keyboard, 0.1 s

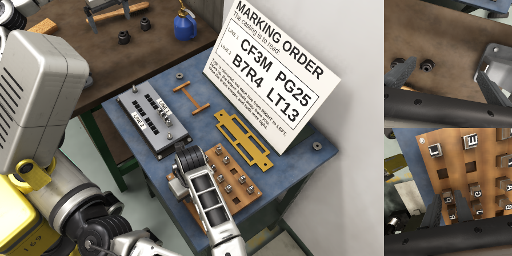R -15 883 335, 0 100 0, 83 0 56, 25. L -283 748 890, 0 100 0, -83 0 -56, 110. Base. Camera 912, -2 85 53, 100 2 0

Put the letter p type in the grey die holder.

R> r1 x25
